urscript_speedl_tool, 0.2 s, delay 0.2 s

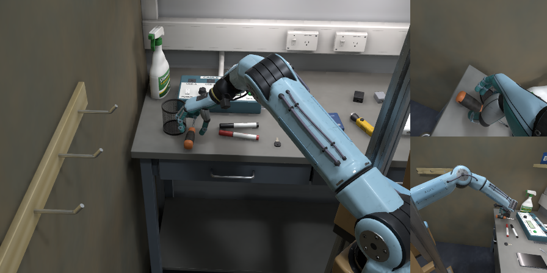R -44 1009 1341, -16 99 -5, -98 -16 12, 47, tips 15 16 124, 24 78 125, 6 78 125, -10 40 66, -21 39 60. Camera 1064, 0 61 79, 100 0 0

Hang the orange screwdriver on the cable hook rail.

speedl(in_tool([-0.002, 0.005, 0.024, 0.00, 0.00, 0.00]), a=5)
rq_move(130)
set_thumb([0.000, 0.000, 0.000])
set_index([0.000, 0.000, 0.000])
set_middle([0.000, 0.000, 0.000])
set_ring([0.000, 0.000, 0.000])
set_little([0.000, 0.000, 0.000])
